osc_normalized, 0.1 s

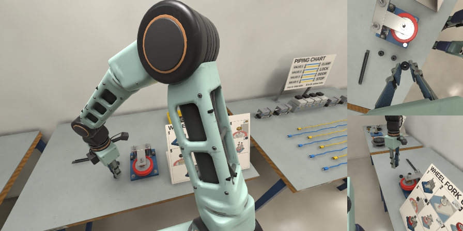R 349 288 146, 1 1 -100, -79 -61 -1, 26. Base. Camera 2 116 715, 73 -17 -66, -23 -97 0

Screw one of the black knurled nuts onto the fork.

[0.044, -0.091, 0.050, -0.004, 0.000, 0.314, 0.78, 0.000, 0.000, 0.000]
